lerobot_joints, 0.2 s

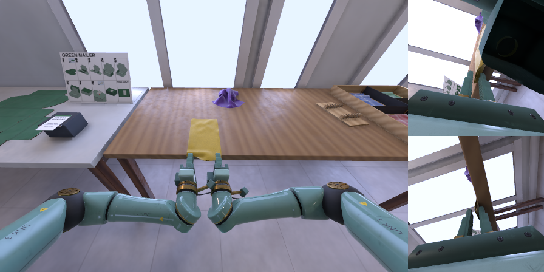R joints 70 22 -104 105 0 -113 55, 573 -55 10, 100 0 -4, -4 6 -100, 15. L joints 67 22 -100 105 -5 -110 50, 573 54 11, 100 0 -4, -4 -5 -100, 15. Torso joints 191. Base. Head 0 42. Camera 219 0 449, 74 0 -67, 0 -100 0
{"right_j1.pos": 70.3, "right_j2.pos": 21.7, "right_j3.pos": -104.0, "right_j4.pos": 105.3, "right_j5.pos": -0.4, "right_j6.pos": -112.8, "right_j7.pos": 54.6, "right_grip.pos": 14, "left_j1.pos": 66.8, "left_j2.pos": 22.3, "left_j3.pos": -99.8, "left_j4.pos": 105.3, "left_j5.pos": -4.5, "left_j6.pos": -109.8, "left_j7.pos": 50.1, "left_grip.pos": 13, "t1.pos": 190.5, "forward.pos": 0.0, "left.pos": 0.0, "turn_left.pos": 0.0, "pan.pos": 0.0, "tilt.pos": 42.0}

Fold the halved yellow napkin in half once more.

{"right_j1.pos": 70.3, "right_j2.pos": 21.6, "right_j3.pos": -104.0, "right_j4.pos": 104.9, "right_j5.pos": -0.5, "right_j6.pos": -112.6, "right_j7.pos": 54.7, "right_grip.pos": 0, "left_j1.pos": 66.7, "left_j2.pos": 22.3, "left_j3.pos": -99.8, "left_j4.pos": 105.3, "left_j5.pos": -4.6, "left_j6.pos": -109.8, "left_j7.pos": 50.1, "left_grip.pos": 0, "t1.pos": 190.5, "forward.pos": -0.2, "left.pos": 0.0, "turn_left.pos": 0.0, "pan.pos": 0.1, "tilt.pos": 42.0}
